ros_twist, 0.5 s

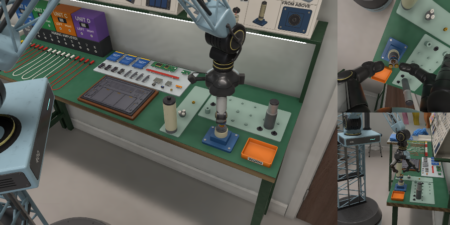R 693 120 124, 0 -1 -100, 29 96 0, 35, tips 0 -35 159, 30 125 157, 0 23 160, -30 125 157. Base. Camera 435 -570 773, 10 74 -66, 98 -18 -6

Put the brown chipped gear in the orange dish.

twist: {linear: {x: -0.002, y: 0.000, z: -0.009}, angular: {x: 0.02, y: 0.00, z: 0.18}}
gripper: {position: 0.021}
thumb: {thumb_x: 0.000, thumb_y: 0.013, thumb_z: 0.000}
index: {index_x: 0.000, index_y: 0.000, index_z: 0.000}
middle: {middle_x: 0.000, middle_y: 0.000, middle_z: 0.000}
ring: {ring_x: 0.000, ring_y: 0.000, ring_z: 0.000}
cmd_vel: {linear: {x: 0.000, y: 0.000}, angular: {z: 0.000}}
